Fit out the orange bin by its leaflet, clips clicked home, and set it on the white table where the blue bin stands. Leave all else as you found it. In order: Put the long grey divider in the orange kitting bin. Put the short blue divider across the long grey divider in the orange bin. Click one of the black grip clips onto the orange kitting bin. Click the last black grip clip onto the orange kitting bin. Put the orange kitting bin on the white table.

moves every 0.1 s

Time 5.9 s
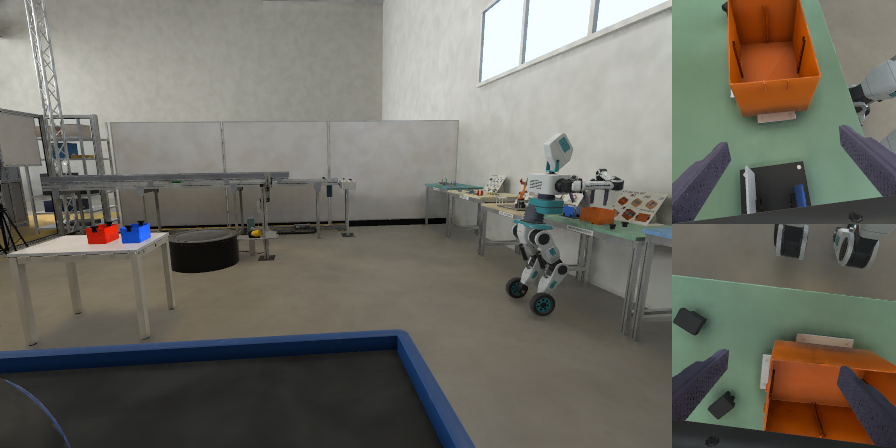C511 R999610984500600500496500600128e999562915 L999617999493583445401487494128e999571999

L513501528524503497500
L513497528522502497500
L513494527520501497500
L512491525518500497500
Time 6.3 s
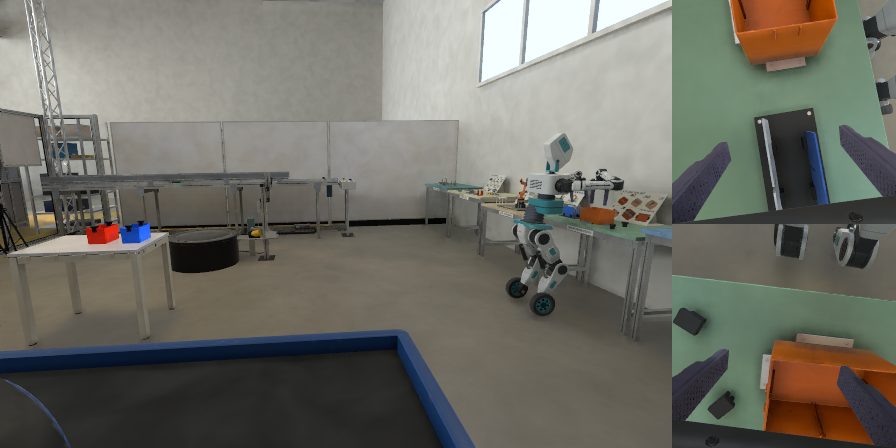C511 R999610984500600500496500600128e999562915 L999616999496597476400494494128e999563999

L510490521516499497500
L508491517513499497500
L506491514510499498500
L504493511507499499500
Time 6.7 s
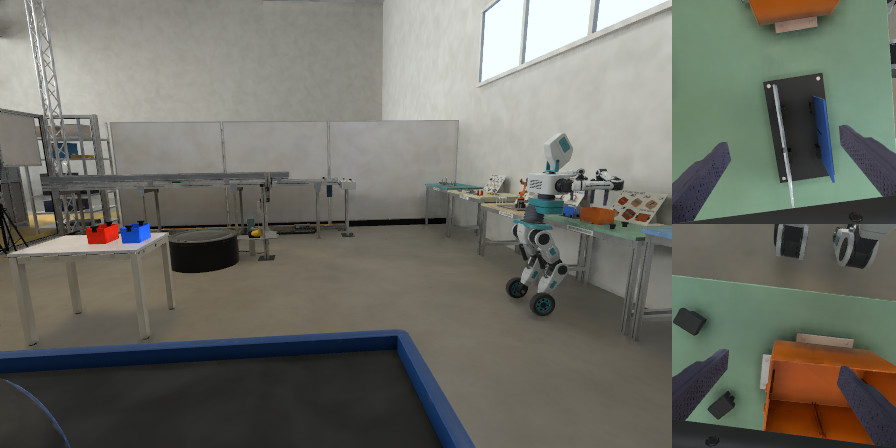C511 R999610984500600500496500600128e999562915 L999612999499600496400499491128e999558999

L503496506504500499500
hold
hold
R503500490e495496490 L499507500500500500473
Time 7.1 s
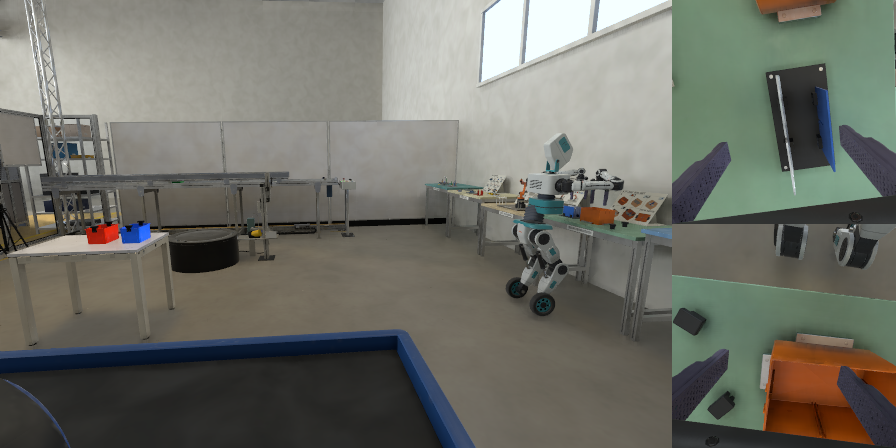C511 R999610984500600500496500600128e999562915 L999611999500600499400500491128e999557999

R506500478e489490480 L499514500500500500460
R509499466500499500500e485493474 L500521499500500500460
R511498459 L500524499500500500460
R513498455500499500500 L501521500500500500460
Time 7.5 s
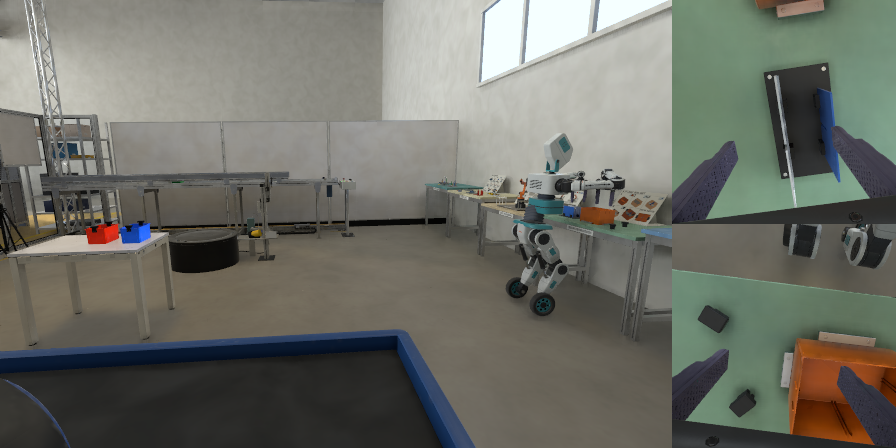C511 R999609971500600501495499600128e999560905 L999619999500600499400500491100e999561999

R513499453 L500515501500500500460
R513499452499499500500 L500507500500500500460
R513499453 L500502500500500500475
R513499455500499500500
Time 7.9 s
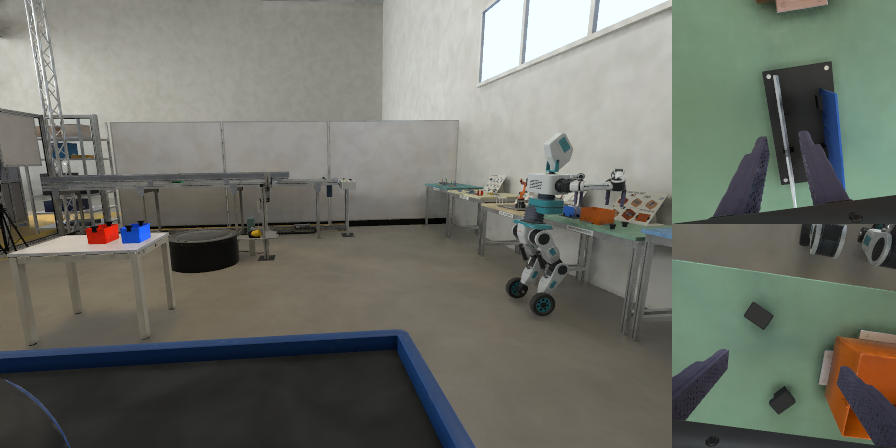C511 R999609952500600501493499600128e999561894 L999623999500600499400500491036e999562999

R513500458 L500500500
R510500467
R507499478
R504499489
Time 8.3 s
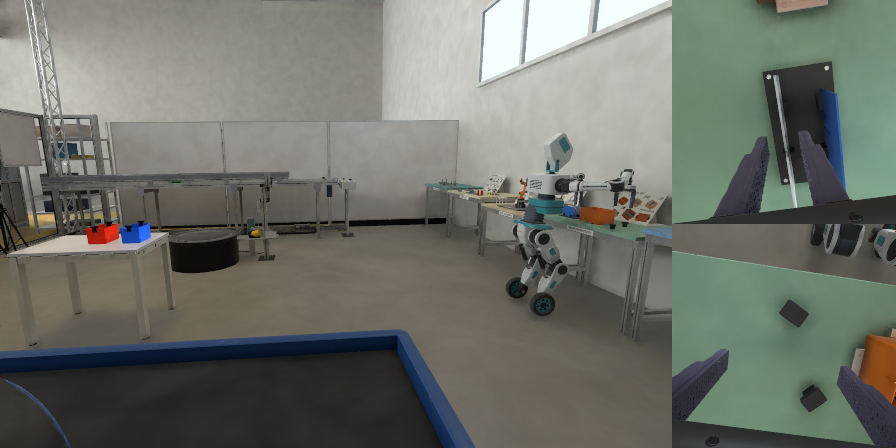C511 R999609935500600501492499600128e999562889 L999623999500600499400500491036e999562999

hold
R500500499
hold
L500501500500500500495
L500507499
